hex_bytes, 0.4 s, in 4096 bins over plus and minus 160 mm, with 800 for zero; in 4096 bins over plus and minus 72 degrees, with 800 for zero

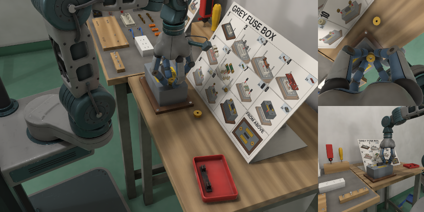R 40 531 742, 0 100 0, -93 0 -36, 30, tips 0 -24 157, 24 0 157, 0 24 157, -25 0 157. Base. Camera 633, 0 65 76, 100 0 0

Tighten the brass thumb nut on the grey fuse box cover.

80080080E800800800E3B80088E8007788007FF8007787FF8888007FE800800800
